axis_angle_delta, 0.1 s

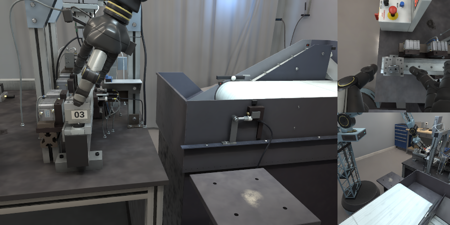R 859 156 326, 32 31 -90, 70 -71 0, 84, tips 0 -55 176, 30 125 157, 0 53 178, -30 125 157. Camera 370 577 484, 49 -81 -32, -85 -53 4

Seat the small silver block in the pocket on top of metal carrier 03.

position: -0.1 -0.1 0.7; gripper: 8.5; thumb: 0.0 0.0 0.0; index: 0.0 0.0 0.0; middle: 0.0 0.0 0.0; ring: 0.0 0.0 -0.1
